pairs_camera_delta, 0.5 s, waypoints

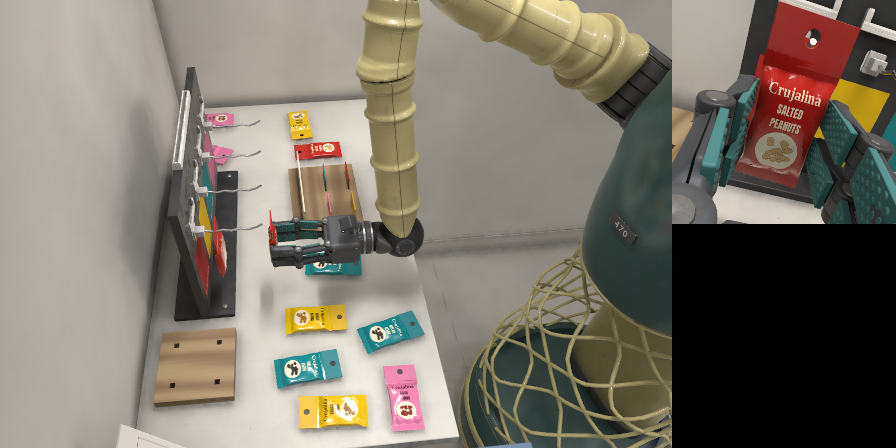R -104 37 1029, -99 7 -7, -10 -75 66, 46. Base. Camera 951, 0 -66 -75

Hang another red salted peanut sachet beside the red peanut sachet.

position x=-30 y=+6 z=+7 rotation rx=-0.1 ry=+0.0 rz=-0.1 grip=-2 | base forward=+0 left=+0 turn_left=+0.0
